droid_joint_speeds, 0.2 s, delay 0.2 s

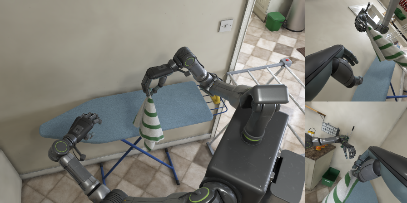R joints 37 40 131 73 -84 19, 559 -184 1326, 14 42 -90, 68 62 39, 0, tips 18 51 146, 25 68 149, 5 65 148, -15 61 144, -33 64 129. L joints 48 15 70 89 -85 -68, 731 55 1201, 10 -63 -77, 5 78 -63, 48, tips 18 -23 148, 25 -89 149, 5 -90 149, -15 -90 145, -33 -92 130. Torso joints 919. Camera 76 652 2313, 33 -59 -74, -87 -50 1

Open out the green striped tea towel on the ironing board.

[0.22, -0.20, -0.17, -0.12, -0.18, -0.03, 1.00, 0.000, 0.000, 0.000, 0.000, 0.000, 0.000, 0.000, 0.000, 0.000, 0.000, 0.000, 0.000, 0.000, 0.000, 0.000, -0.48, -0.03, 0.28, 0.30, 0.26, -1.16, 0.58, 0.000, 0.031, 0.000, 0.000, -0.019, 0.000, 0.000, 0.000, 0.000, 0.000, 0.000, 0.000, 0.000, 0.000, 0.000, 0.000]
